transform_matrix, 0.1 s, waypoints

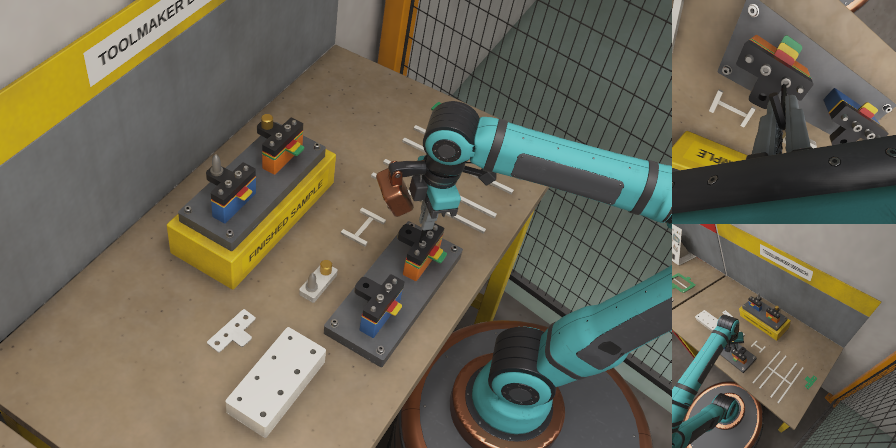R 333 37 163, 4 0 -100, -61 80 -2, 6. Camera 147 1043 1292, 22 -62 -76, -91 -41 7
matrix: -0.795 -0.606 0.037 0.333 -0.606 0.795 0.004 0.037 -0.032 -0.019 -0.999 0.163; gripper: 0.006

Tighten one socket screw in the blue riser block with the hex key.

matrix: -0.869 -0.494 0.035 0.332 -0.495 0.869 -0.002 0.037 -0.029 -0.019 -0.999 0.161; gripper: 0.000
